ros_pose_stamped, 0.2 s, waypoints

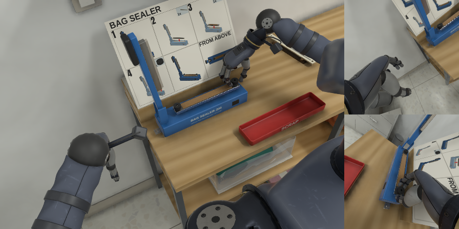R 581 -129 89, 0 -1 -100, 19 98 -1, 25, tips 15 28 124, 23 68 125, 6 68 125, -10 40 61, -21 40 54. L 395 358 184, 0 0 -100, -100 0 0, 70, tips 15 -4 125, 24 -89 126, 6 -89 125, -10 -40 66, -22 -39 60. Base. Camera -74 310 810, 64 -19 -74, -41 -90 -12
right_pose: {position: {x: 0.5807, y: -0.1292, z: 0.0887}, orientation: {x: -0.096, y: -0.995, z: 0.003, w: 0.001}}
right_gripper: {position: 0.0252}
right_thumb: {thumb_x: 0.0154, thumb_y: 0.0280, thumb_z: 0.1240}
right_index: {index_x: 0.0234, index_y: 0.0684, index_z: 0.1249}
right_middle: {middle_x: 0.0057, middle_y: 0.0679, middle_z: 0.1248}
right_ring: {ring_x: -0.0096, ring_y: 0.0403, ring_z: 0.0607}
right_little: {little_x: -0.0215, little_y: 0.0402, little_z: 0.0545}
left_pose: {position: {x: 0.3952, y: 0.3577, z: 0.1844}, orientation: {x: 0.707, y: -0.707, z: 0.000, w: 0.000}}
left_gripper: {position: 0.0700}
left_thumb: {thumb_x: 0.0152, thumb_y: -0.0042, thumb_z: 0.1245}
left_index: {index_x: 0.0237, index_y: -0.0890, index_z: 0.1256}
left_middle: {middle_x: 0.0060, middle_y: -0.0895, middle_z: 0.1253}
left_ring: {ring_x: -0.0099, ring_y: -0.0400, ring_z: 0.0656}
left_little: {little_x: -0.0217, little_y: -0.0388, little_z: 0.0599}
base: {forward: 0.0000, left: 0.0000, turn_left: 0.000}

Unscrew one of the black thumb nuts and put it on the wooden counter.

right_pose: {position: {x: 0.5801, y: -0.1284, z: 0.0886}, orientation: {x: -0.314, y: -0.950, z: 0.003, w: 0.002}}
right_gripper: {position: 0.0278}
right_thumb: {thumb_x: 0.0154, thumb_y: 0.0249, thumb_z: 0.1240}
right_index: {index_x: 0.0235, index_y: 0.0689, index_z: 0.1248}
right_middle: {middle_x: 0.0057, middle_y: 0.0683, middle_z: 0.1248}
right_ring: {ring_x: -0.0096, ring_y: 0.0403, ring_z: 0.0627}
right_little: {little_x: -0.0215, little_y: 0.0402, little_z: 0.0565}
left_pose: {position: {x: 0.3951, y: 0.3577, z: 0.1846}, orientation: {x: 0.707, y: -0.707, z: 0.000, w: 0.000}}
left_gripper: {position: 0.0705}
left_thumb: {thumb_x: 0.0154, thumb_y: -0.0038, thumb_z: 0.1245}
left_index: {index_x: 0.0237, index_y: -0.0892, index_z: 0.1255}
left_middle: {middle_x: 0.0060, middle_y: -0.0896, middle_z: 0.1253}
left_ring: {ring_x: -0.0099, ring_y: -0.0401, ring_z: 0.0662}
left_little: {little_x: -0.0212, little_y: -0.0390, little_z: 0.0598}
